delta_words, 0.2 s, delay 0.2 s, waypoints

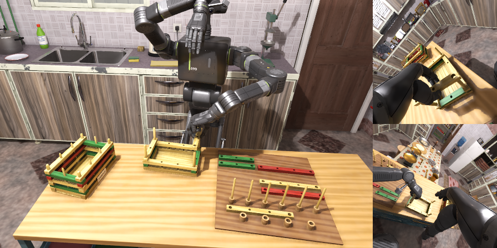R 63 304 1100, 0 100 0, -26 0 -97, 96, tips 15 -12 123, 21 106 124, 4 106 125, -13 107 122, -28 104 102. L 62 644 918, -10 99 -4, 97 9 -21, 18, tips 15 -29 124, 23 -62 126, 6 -62 125, -10 -43 56, -22 -42 51. Base. Camera 806, 1 54 84, 100 -2 0

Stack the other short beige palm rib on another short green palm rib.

R right 0 tipaway 0t500500500 L left 1 down 9 near 8 ccw 1 tipleft 1 close 14t501490497i499505499m500505498r500501500l500500500 B500500500
